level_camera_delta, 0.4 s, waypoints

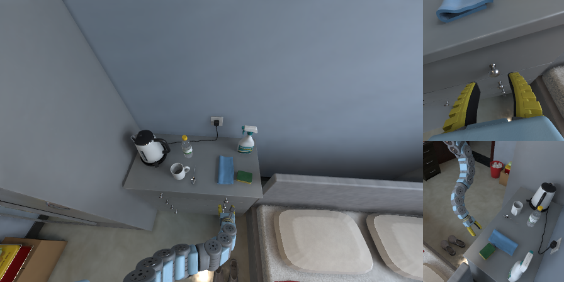R 92 1009 212, 4 69 73, 100 0 -6, 59. Base. Camera 1761, 0 81 58, 100 0 0

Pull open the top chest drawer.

R504543547503501500496 B500500500
